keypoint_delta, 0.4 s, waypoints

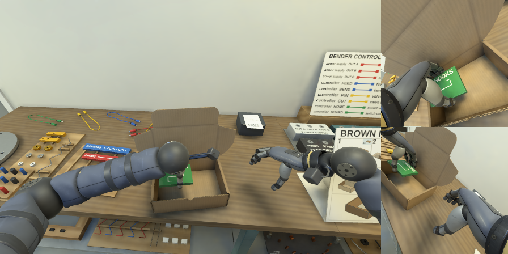R 232 450 346, -28 96 8, -46 -21 87, 80, tips 15 -1 124, 21 94 126, 4 94 125, -12 94 121, -28 94 107. L -43 487 373, 0 100 0, 18 0 -98, 75, tips 15 -2 125, 21 -92 126, 4 -93 125, -12 -94 122, -28 -90 109. Base. Camera 1456, 0 61 79, 100 0 0

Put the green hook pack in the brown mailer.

R500500500501501496497499504t500500500i500500500r499500500l500501500 L498569499498501514504501485t498483500i499510500m500506500r500503500l500500500 B499500500
